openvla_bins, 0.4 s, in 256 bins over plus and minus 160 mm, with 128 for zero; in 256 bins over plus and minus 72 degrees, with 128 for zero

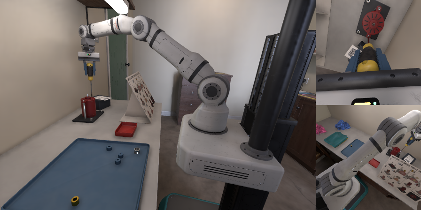R -408 -191 884, -7 95 31, -92 6 -40, 33. Base. Camera 1164, 6 -95 -31

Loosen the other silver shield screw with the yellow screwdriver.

128 127 127 128 128 128 56 128 128 128
